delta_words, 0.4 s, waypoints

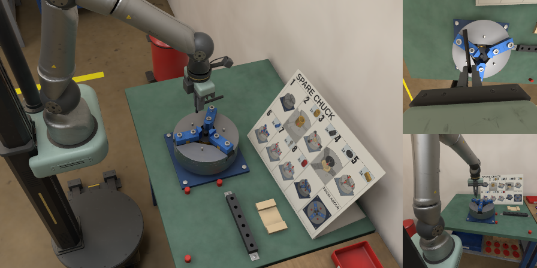R 6 936 873, 0 100 0, 44 0 -90, 8. Base. Camera 1140, 1 78 63, 100 -1 0

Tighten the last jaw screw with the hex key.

R right 45 down 15 away 51 ccw 1 tipright 1 close 8 B500500500
